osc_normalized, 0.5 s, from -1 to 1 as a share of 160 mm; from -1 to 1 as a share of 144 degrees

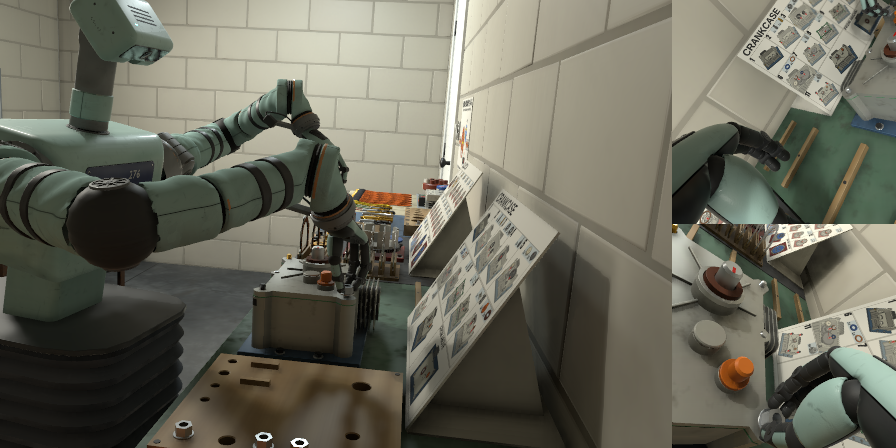R 525 -9 986, 0 -1 -100, 44 90 -1, 11, tips 10 26 104, 17 49 105, 4 51 106. L 365 361 1093, 1 0 -100, -98 19 -1, 66, tips 13 0 105, 20 -79 106, 5 -78 105. Camera 741 -872 1241, -26 95 -18, 96 28 6

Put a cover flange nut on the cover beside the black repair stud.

[0.021, 0.018, -0.004, 0.001, 0.002, -0.400, 1.00, 0.012, 0.006, 0.003, 0.000, 0.000, 0.000, 0.000, 0.000, 0.000, 0.001, -0.001, 0.000, 0.000, 0.000, 0.000, -0.64, 0.000, 0.000, 0.000, 0.000, 0.000, 0.000, 0.000, 0.000, 0.000]
